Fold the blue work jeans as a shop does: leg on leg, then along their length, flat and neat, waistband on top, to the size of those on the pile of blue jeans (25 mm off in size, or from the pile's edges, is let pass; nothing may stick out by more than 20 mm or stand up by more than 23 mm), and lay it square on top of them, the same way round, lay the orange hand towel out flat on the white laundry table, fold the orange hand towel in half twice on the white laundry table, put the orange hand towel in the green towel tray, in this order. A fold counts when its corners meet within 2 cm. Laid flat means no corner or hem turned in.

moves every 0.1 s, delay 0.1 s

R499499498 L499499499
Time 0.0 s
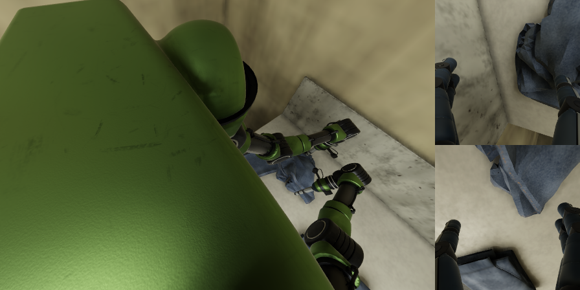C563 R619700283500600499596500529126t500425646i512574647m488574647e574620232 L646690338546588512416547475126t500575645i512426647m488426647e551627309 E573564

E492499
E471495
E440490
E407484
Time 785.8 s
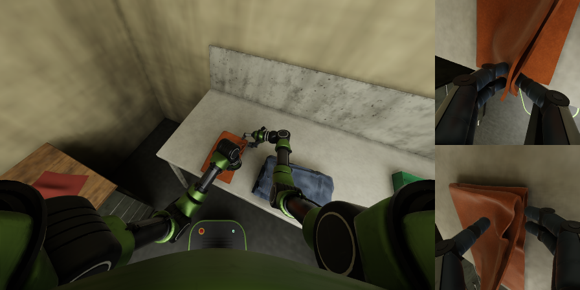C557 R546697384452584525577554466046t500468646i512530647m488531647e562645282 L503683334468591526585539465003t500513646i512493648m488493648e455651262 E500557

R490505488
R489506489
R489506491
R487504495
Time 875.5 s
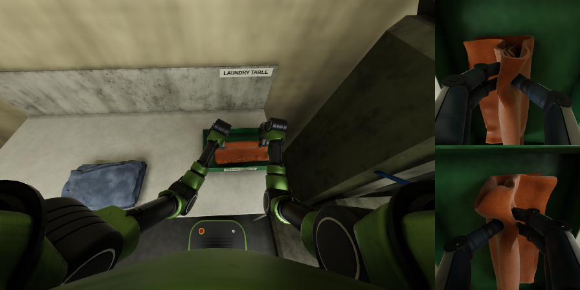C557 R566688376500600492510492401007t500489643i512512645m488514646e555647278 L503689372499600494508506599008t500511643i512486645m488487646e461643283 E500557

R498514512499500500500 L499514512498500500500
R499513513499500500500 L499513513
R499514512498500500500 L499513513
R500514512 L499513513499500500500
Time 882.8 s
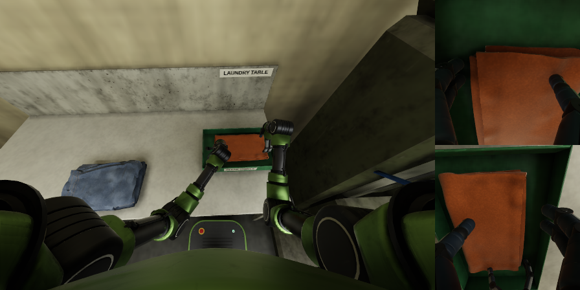C557 R565675367500600500510500400090t500446646i512553647m488553647e554650269 L501704365499598521500479598115t500567646i512435647m488435647e453651264 E500557

L500500505
L499500505
L499499505
L499499505
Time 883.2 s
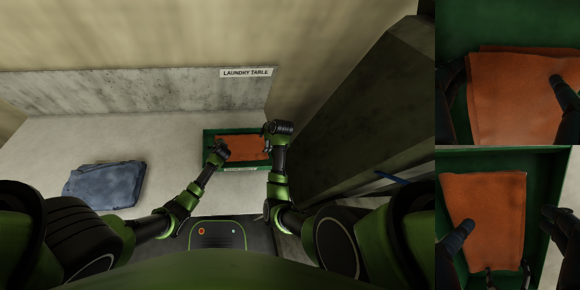C557 R565675367500600500510500400090t500446646i512553647m488553647e554650269 L501704367499598521500479598115t500567646i512435647m488434647e454650266 E500557

L500499505
L500499505
hold
hold
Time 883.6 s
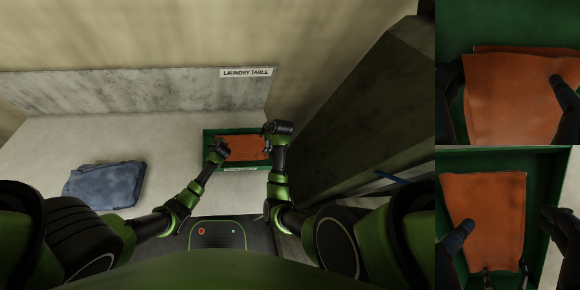C557 R565675367500600500510500400090t500446646i512553647m488553647e554650269 L502704369499598521500479598115t500567646i512435647m488434647e455650267 E500557

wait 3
L498500498
L498500495
L498498492
L499494491
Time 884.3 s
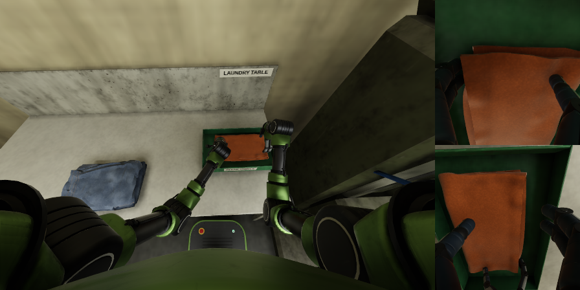C557 R565675367500600500510500400090t500446646i512553647m488553647e554650269 L501704369499598521500479598115t500567646i512435647m488434646e454650267 E500557

L499489491
L498481493
L495475494
L493470498
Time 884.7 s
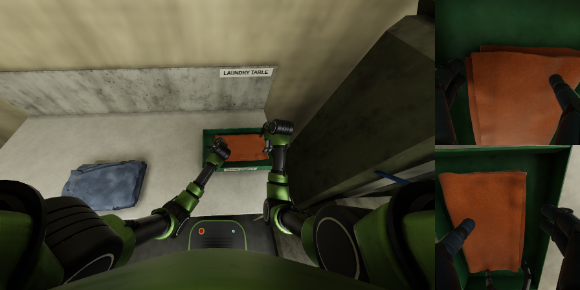C557 R565675367500600500510500400090t500446646i512553647m488553647e554650269 L501701366499598522500478598115t500567646i512435647m488434647e453650265 E500557

L492469500
L492472502
L493476502
L495484501
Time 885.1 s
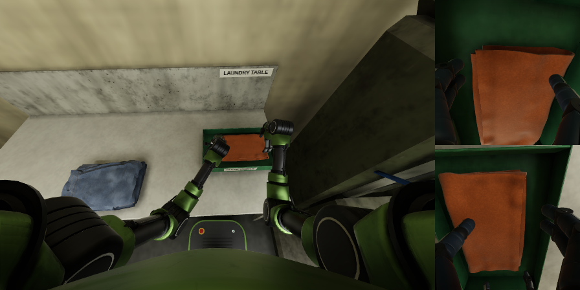C557 R565675367500600500510500400090t500446646i512553647m488553647e554650269 L499692366499598522500478598115t500567646i512435647m488434647e453650265 E500557

L497492500500501500500
hold
hold
hold
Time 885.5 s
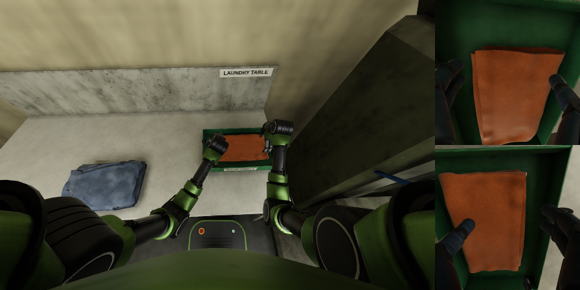C557 R565675367500600500510500400090t500446646i512553647m488553647e554650269 L498688366499598522500478598115t500567646i512435647m488434647e453650265 E500557

L503504499500499500500
L506509499
L509517500
L511522500
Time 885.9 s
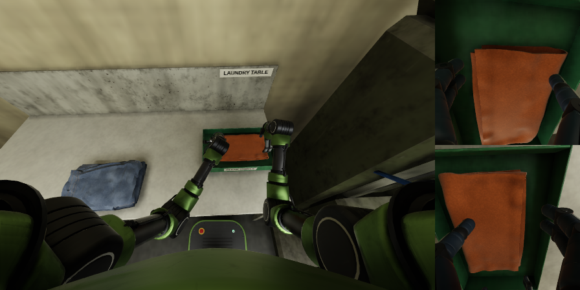C557 R565675367500600500510500400090t500446646i512553647m488553647e554650269 L499690367499598521500479598115t500567646i512435647m488434647e453650266 E500557

L510525501
L509524502
L506519503
L503513504
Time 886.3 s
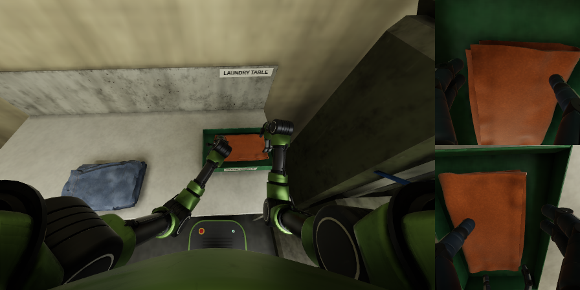C557 R565675367500600500510500400090t500446646i512553647m488553647e554650269 L502698367499598521500479598115t500567646i512435647m488434647e454650267 E500557

L501508505
L500506504
L499503503
L499501501
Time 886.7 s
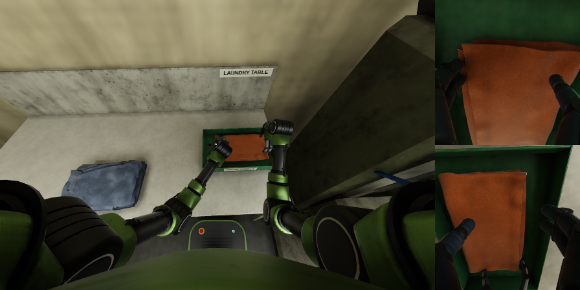C557 R565675367500600500510500400090t500446646i512553647m488553647e554650269 L503701369499598521500479598115t500567646i512435647m488434647e455649268 E500557

hold
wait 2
L500500499
L500501499
hold
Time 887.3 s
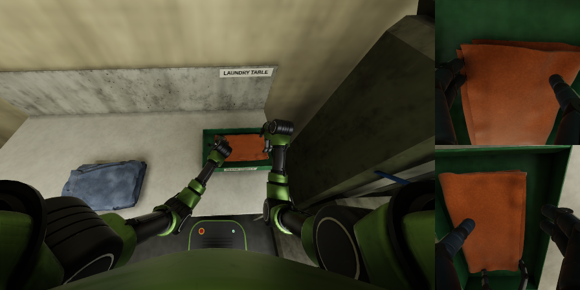C557 R565675367500600500510500400090t500446646i512553647m488553647e554650269 L503702369499598521500479598115t500567646i512435647m488434646e455649268 E500557

L499501499
L499502499
hold
L497502500
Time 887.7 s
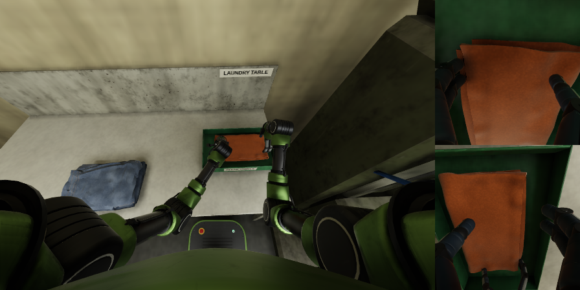C557 R565675367500600500510500400090t500446646i512553647m488553647e554650269 L503702369499598521500479598115t500567646i512435647m488434646e455649268 E500557

L496502501
L495502501
L494502502
L494501502
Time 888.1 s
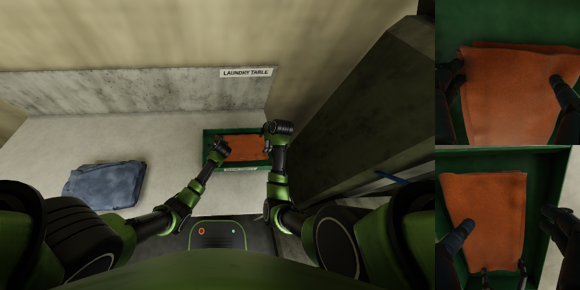C557 R565675367500600500510500400090t500446646i512553647m488553647e554650269 L502703370499598521499479598116t500567646i512435647m488434646e455649268 E500557

L494501502
L494500502
L494500502
L495500501
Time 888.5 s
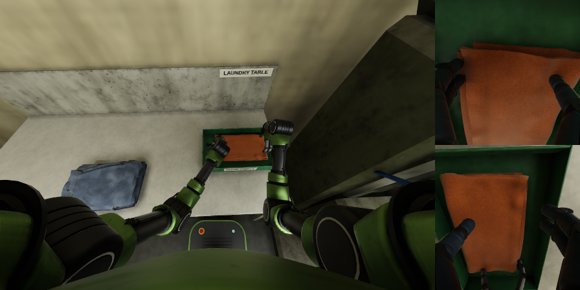C557 R565675367500600500510500400090t500446646i512553647m488553647e554650269 L500703371499598521499479598116t500567646i512435647m488434646e455649269 E500557

hold
hold
Lm500501501
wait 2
L499497498i500500499
L498493497500500500500m500501500
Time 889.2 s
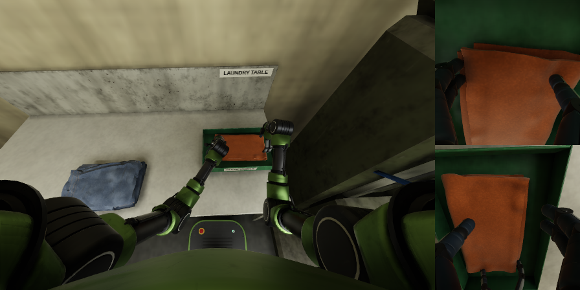C557 R565675367500600500510500400090t500446646i512553647m488553647e554650269 L500703371499598521499479598116t500567646i512435647m488434647e454649269 E500557

L494491496497499502500
L491490497493499503500
L488493499488499505500i500500501
L487497501486500505500m500499500
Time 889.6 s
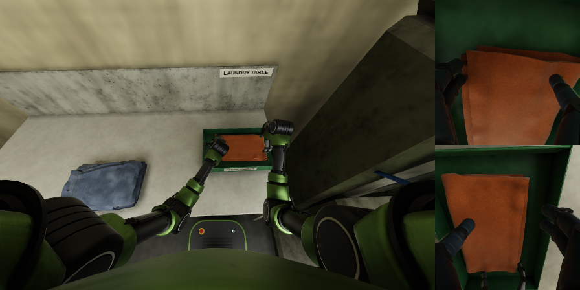C557 R565675367500600500510500400090t500446646i512553647m488553647e554650269 L498701370497598518499482598115t500567646i512435646m488435647e455649269 E500557

L487502502486500506500
L487505502488500506500
L490508503491500504500
L494510503
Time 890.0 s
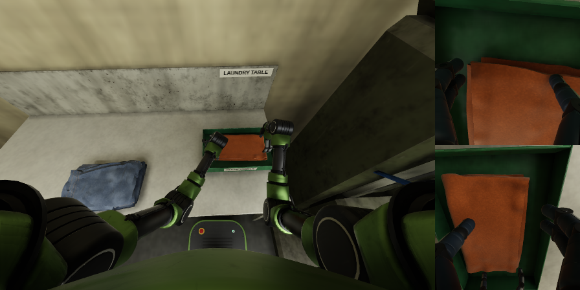C557 R565675367500600500510500400090t500446646i512553647m488553647e554650269 L494701370491600503499497600115t500567646i512435647m488434647e457647276 E500557

L497511503
L499510504
L500508504
L499507503
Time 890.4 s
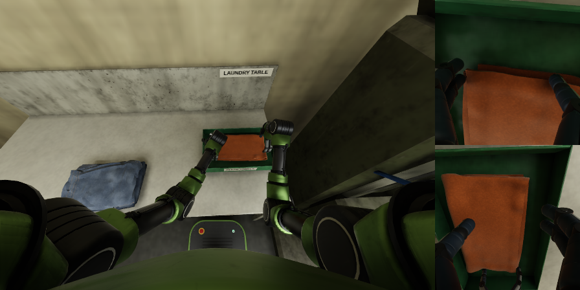C557 R565675367500600500510500400090t500446646i512553647m488553647e554650269 L493705372489599499499501600115t500567646i512435647m488434647e458645279 E500557

hold
L499502501500500500500
L500500500m500501500
hold
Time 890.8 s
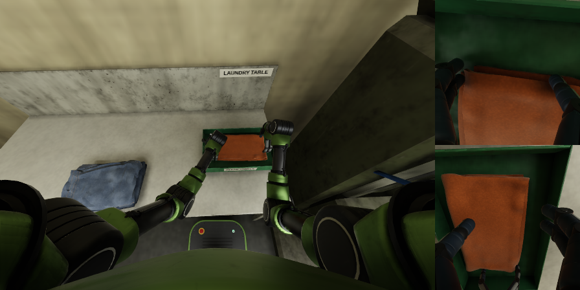C557 R565675367500600500510500400090t500446646i512553647m488553647e554650269 L492707373489599499499501600116t500567646i512435647m488434647e458645280 E500557

Lm500502500
Lt500499500
hold
L499501499
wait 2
L499501499
hold
L500501498t500497501i500501500m500503501
L500501496t500491502i500506501m500507502
Lt500486502i500510502m500512502
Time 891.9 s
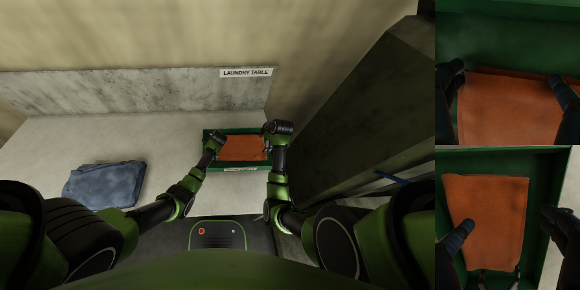C557 R565675367500600500510500400090t500446646i512553647m488553647e554650269 L493707373489599499499501600115t500566646i512435647m488434646e458645280 E500557

L500502496t500485502i500510502m500512502
Lt500482501i500513501m500516501
L500502495t500486500i500510500
Lt500493499i500506499m500508500
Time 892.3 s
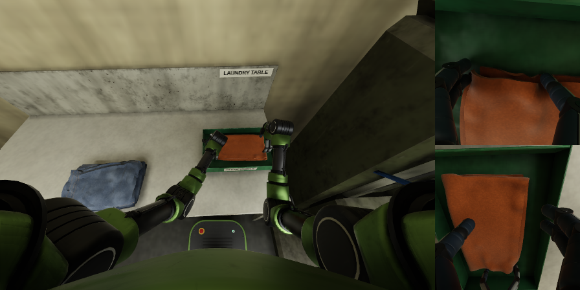C557 R565675367500600500510500400090t500446646i512553647m488553647e554650269 L493707372489599499499501600091t500553647i512446649m488444648e458645280 E500557

L499502495t500497498i500503498m500505499
L499501496t500500499i500500499m500502499
L500501495t500505499i500496499m500497499
L500501495t500511500i500491500m500492500
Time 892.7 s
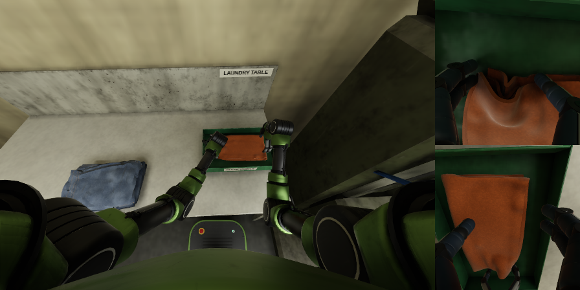C557 R565675367500600500510500400090t500446646i512553647m488553647e554650269 L493707371489599499499501600077t500546646i512453647m488452647e458645279 E500557

Lt500512500i500490500m500490500
Lt500511499i500493499
Lt500508499
Lt500506499
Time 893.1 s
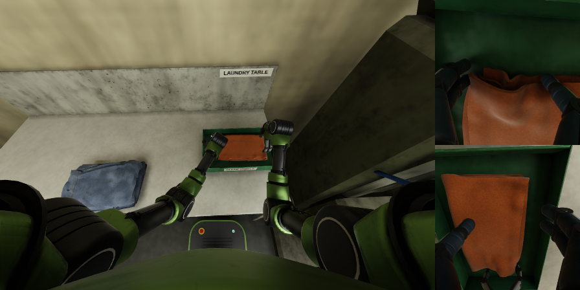C557 R565675367500600500510500400090t500446646i512553647m488553647e554650269 L493707370489599499499501600097t500557646i512443647m488443647e458646278 E500557

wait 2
Lt500500501
Lt500502500i500497500m500498500
L499500498499500500500
L500500496498500501500t500504500i500495500m500495500
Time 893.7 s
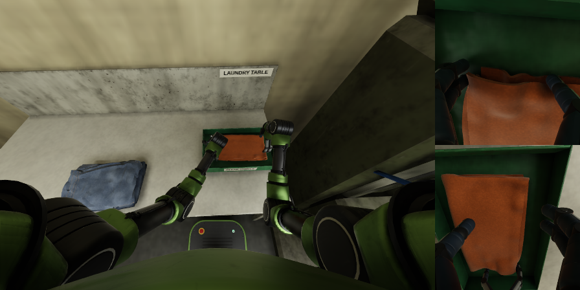C557 R565675367500600500510500400090t500446646i512553647m488553647e554650269 L493707370489599499499501600104t500563645i512442646m488442647e458646278 E500557

L500500496
L500500496498499500500t500504500i500496500m500495500
L499500496498499500500t500504500i500497500
L499500495498500500500t500505500i500495500m500495500
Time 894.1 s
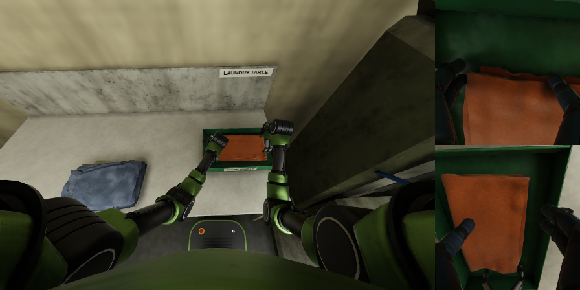C557 R565675367500600500510500400090t500446646i512553647m488553647e554650269 L493707369488599498499502600113t500567645i512437646m488437647e458646278 E500557

L499500495498500500500t500504500
L499500495498500500500t500505500i500495500m500496500
L499500495498500500500m500497500
L499500495498500500500
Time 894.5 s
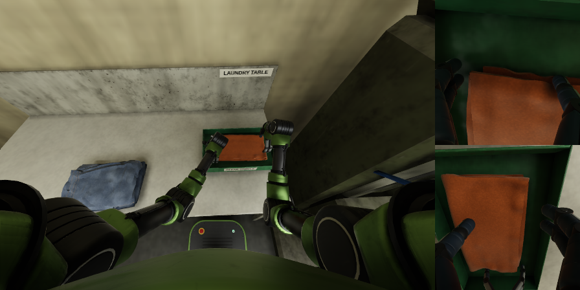C557 R565675367500600500510500400090t500446646i512553647m488553647e554650269 L493707368488599496499504600124t500573645i512432646m488431647e458646278 E500557

L499500496498500500500
Lt500499501
Lt500497501
Lt500496502
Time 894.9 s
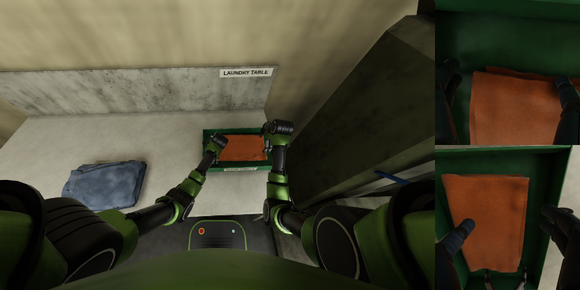C557 R565675367500600500510500400090t500446646i512553647m488553647e554650269 L493707367489599495499505600126t500576644i512430646m488429647e458646277 E500557

Lt500495502
Lt500495502
Lt500494501
Lt500494501
L499499498t500494501
L498495498498501500500
L498490499498499499500t500497501i500502501m500501500
L498485500498497498500t500493502i500507502m500506502
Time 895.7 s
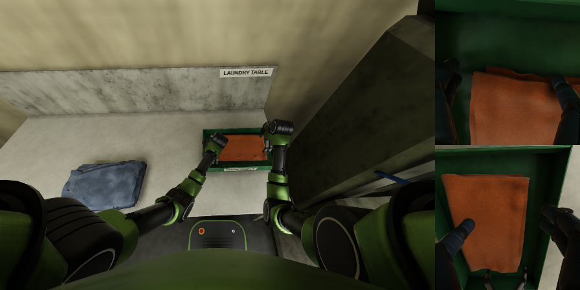C557 R565675367500600500510500400090t500446646i512553647m488553647e554650269 L493706367488599495499505600124t500570646i512430646m488429647e458646277 E500557

L500481499498491497500t500496500i500505500m500504500
L501480497497486497500t500497499m500504499
L503482494496481497500t500493499i500509499m500509499
L504485491496478496500t500500499i500500499m500499500
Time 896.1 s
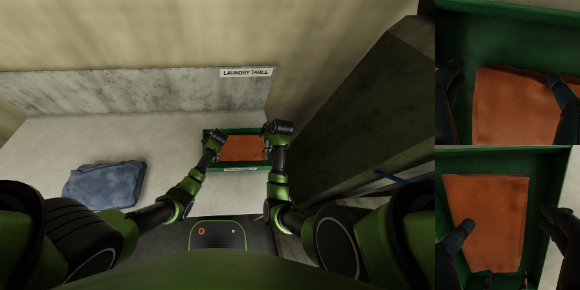C557 R565675367500600500510500400090t500446646i512553647m488553647e554650269 L493701367492599491492508599113t500565646i512435647m488434647e458646278 E500557

L504489489496477496500t500493501i500505501m500504501
L504492489495476496500t500496500i500504500m500506500
L503495490495476495500t500489500i500512500m500510500
L502497492495476495500t500490499m500509499
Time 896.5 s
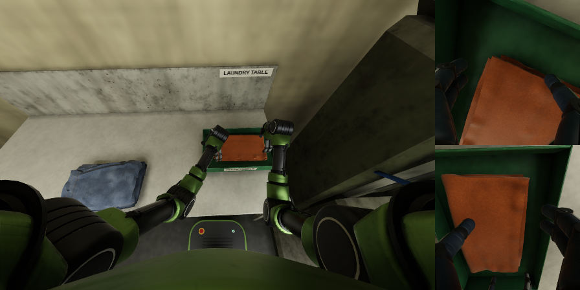C557 R565675367500600500510500400090t500446646i512553647m488553647e554650269 L495697364499599486467513594102t500559646i512440647m488439648e459645280 E500557

L501500493495476494500t500490499i500511499m500510499
L499501494495476494500t500490500i500510500m500510500
L498503494495476494500t500489500i500512500m500512500
L497504495495476495500t500495500i500505500m500511500
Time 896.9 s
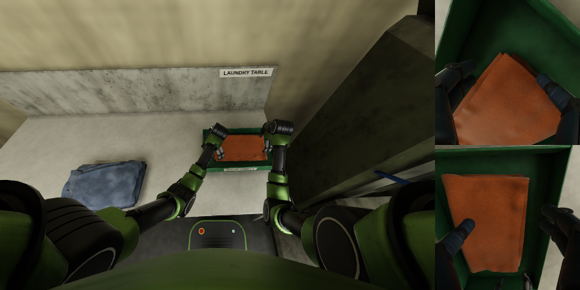C557 R565675367500600500510500400090t500446646i512553647m488553647e554650269 L496697362510598481445521581078t500547645i512453646m488451647e459644281 E500557

L498505495496476496500t500495500i500505500m500505500
L500505494496476496500t500498500i500501500m500501500
L502506494496477496500t500494500i500505500m500503500
L503508494496479496500t500499500i500502500m500502500
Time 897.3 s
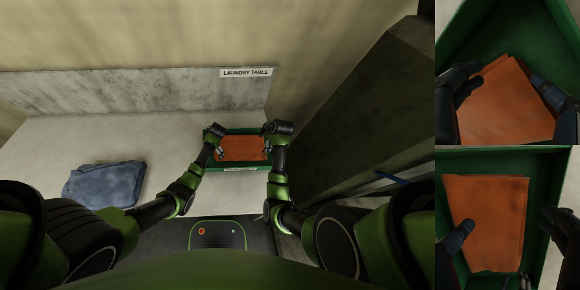C557 R565675367500600500510500400090t500446646i512553647m488553647e554650269 L496698360520596481426528561063t500540646i512460647m488460647e458644282 E500557

L503508495497482496500t500496500i500503500m500504500
L504508496499487497500t500502500i500499500m500501500
L503506496499492498500
Lt500502500i500499500
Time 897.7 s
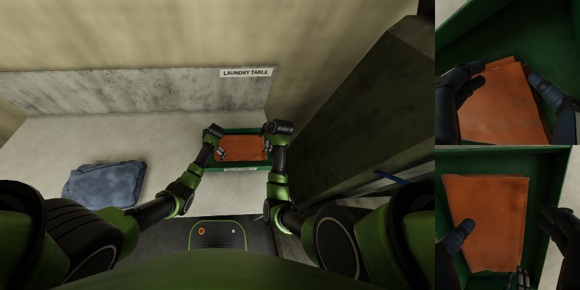C557 R565675367500600500510500400090t500446646i512553647m488553647e554650269 L497701359529594483416533543058t500537646i512463647m488463647e458644282 E500557

hold
hold
hold
L502502499501499500500
L504504498502499500500
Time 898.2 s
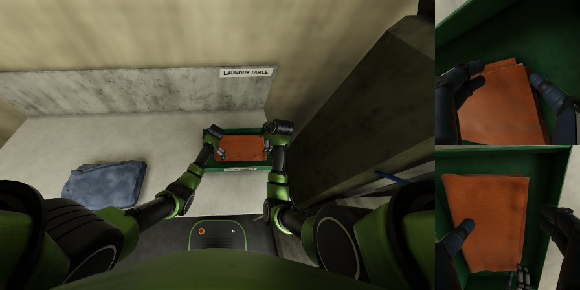C557 R565675367500600500510500400090t500446646i512553647m488553647e554650269 L498702359530594483415534540060t500539646i512462647m488462647e458644282 E500557

L506505497
L507503497
L506502498
L504502498
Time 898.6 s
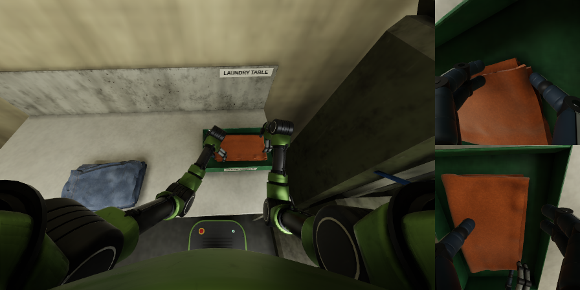C557 R565675367500600500510500400090t500446646i512553647m488553647e554650269 L500703358530594485415534540060t500539646i512462647m488462647e458644282 E500557

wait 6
L500501499
Lt500501500
hold
L500500499
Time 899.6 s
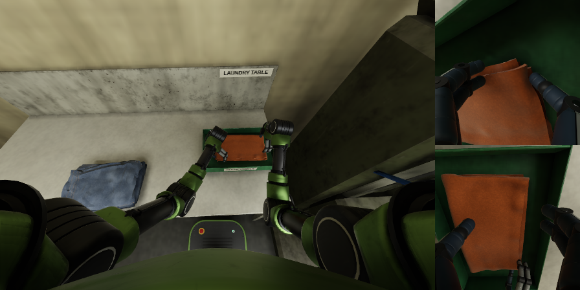C557 R565675367500600500510500400090t500446646i512553647m488553647e554650269 L501704358530594485415533540060t500539645i512462647m488462647e459644282 E500557

L500500497
L500500496
L500501495
L501501494
L501500494
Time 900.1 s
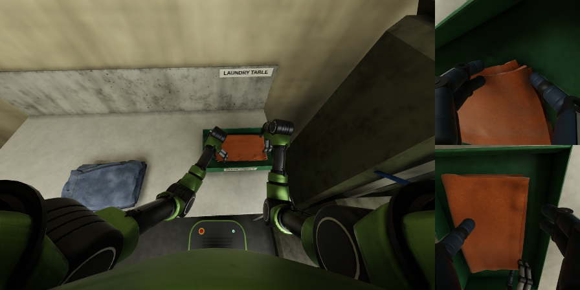C557 R565675367500600500510500400090t500446646i512553647m488553647e554650269 L501704358530594485415533540060t500539645i512462647m488462647e459644281 E500557

L501500494
L500501494
L500501494
hold
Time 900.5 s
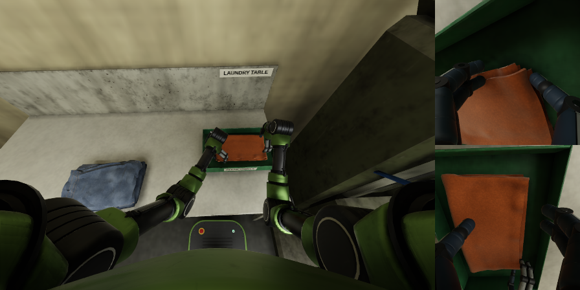C557 R565675367500600500510500400090t500446646i512553647m488553647e554650269 L501704356530594485415533540060t500539645i512462647m488462647e458645280 E500557

hold
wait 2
L499498499
L499497499
L497495499499501500500
